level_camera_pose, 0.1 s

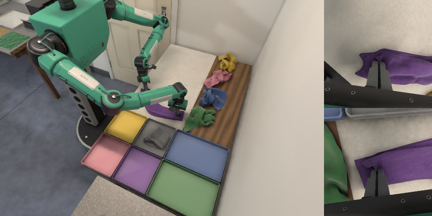R 95 979 724, 0 100 0, -95 0 31, 2. L -113 994 942, 10 97 -23, 41 -26 -88, 3. Base. Camera 1013, 0 79 61, 100 0 0
R524745431500600500405500531002 L472748486510597477541474412003 B500500500

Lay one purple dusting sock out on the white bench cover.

R526747432500600500404500528001 L472749486510597477541474412000
